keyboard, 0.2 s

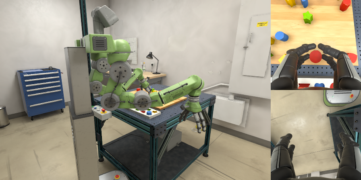R 326 435 831, 0 100 0, -46 0 89, 126, tips 18 -74 147, 18 74 147, -18 74 147, -18 -74 147. L 118 411 1449, 38 86 35, 68 1 -74, 3, tips 18 12 143, 18 -7 142, -18 -24 147, -18 24 147. Base. Camera 523, 0 25 97, 100 1 0

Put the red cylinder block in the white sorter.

L> a12 f6 s54 x1
